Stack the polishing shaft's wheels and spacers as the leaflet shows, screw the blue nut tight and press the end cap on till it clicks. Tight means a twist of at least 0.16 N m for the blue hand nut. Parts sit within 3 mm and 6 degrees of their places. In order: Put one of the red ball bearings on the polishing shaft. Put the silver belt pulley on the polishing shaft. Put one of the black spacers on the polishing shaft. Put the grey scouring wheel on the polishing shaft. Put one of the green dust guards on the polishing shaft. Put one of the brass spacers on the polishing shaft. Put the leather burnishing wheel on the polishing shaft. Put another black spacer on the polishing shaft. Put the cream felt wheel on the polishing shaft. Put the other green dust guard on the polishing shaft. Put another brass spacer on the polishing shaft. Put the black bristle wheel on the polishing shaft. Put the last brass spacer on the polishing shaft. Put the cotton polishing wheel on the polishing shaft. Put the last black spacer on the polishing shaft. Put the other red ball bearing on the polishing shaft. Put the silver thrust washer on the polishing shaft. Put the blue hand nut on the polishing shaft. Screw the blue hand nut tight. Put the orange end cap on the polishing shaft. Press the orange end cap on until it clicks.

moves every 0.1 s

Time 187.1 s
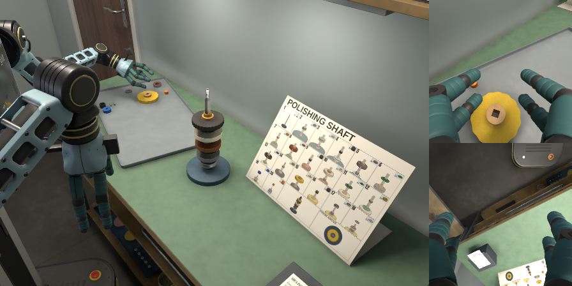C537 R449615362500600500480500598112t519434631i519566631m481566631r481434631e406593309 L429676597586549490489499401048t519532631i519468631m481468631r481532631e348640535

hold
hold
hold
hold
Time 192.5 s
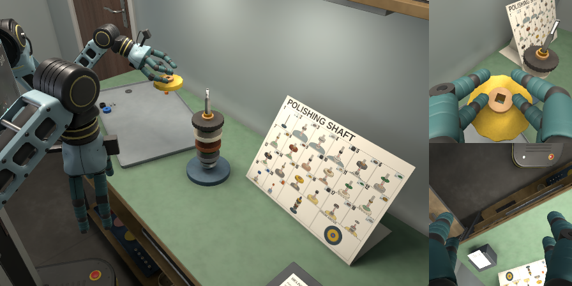C537 R449615362500600500480500598112t519434631i519566631m481566631r481434631e406593309 L465626512586549483480500402024t519520631i519480631m481477632r481523631e362650520

L518454454500522500500m500516495r500484495
L520459454500522500500
L521469459500519500500m500517495r500483495
L519478466500515500500
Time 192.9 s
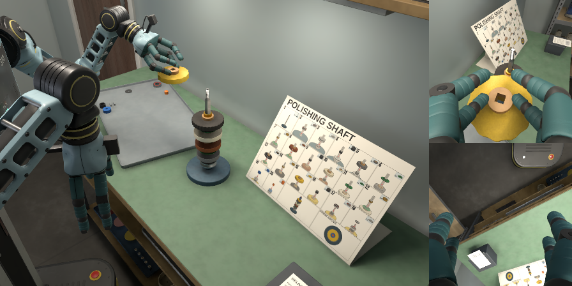C537 R450615362500600500480500598112t519434631i519566631m481566631r481434631e406593309 L472612496578550463457500410024t519520631i519480631m481477631r481523631e380643524

L512488479500509500500m500518494r500482495
L505494490
Lm500519494r500481494
hold
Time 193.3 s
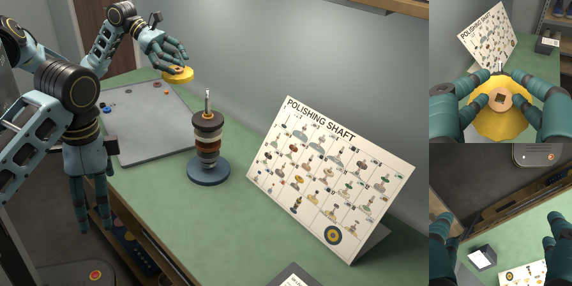C537 R449615362500600500480500598112t519434631i519566631m481566631r481434631e406593309 L475609490575550457450501413024t519520631i519480631m481477631r481523632e386640523

hold
Lm500520493r500480493
hold
Lm500521493r500479493
hold
Lm500522493r500478493
Lm500522492
L499500501m500523492r500478492
Lr500477492
hold
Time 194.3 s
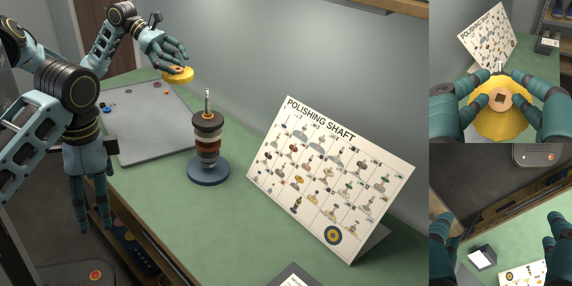C537 R449615362500600500480500598112t519434631i519566631m481566631r481434631e406593309 L476609490575550457450500413024t519520631i519480631m481477632r481523632e386640523

Lm500524491r500476491
L504499497
L515499491
L529499483500501500500m500525491r500475491
L542500476r500475490
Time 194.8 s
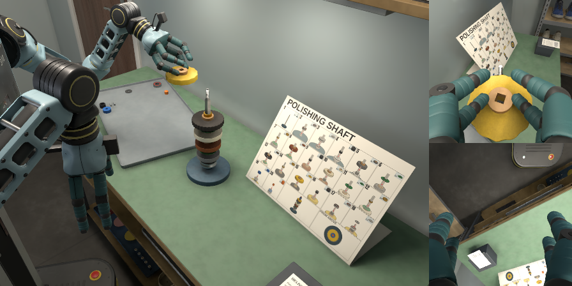C537 R449615362500600500480500598112t519434631i519566631m481566631r481434631e406593309 L480609488575550457450500413024t519520631i519480631m481477632r481523632e389639521

L545500473500502500500m500526490
L541500475r500474490
L530501481
L519503488m500527490r500473489
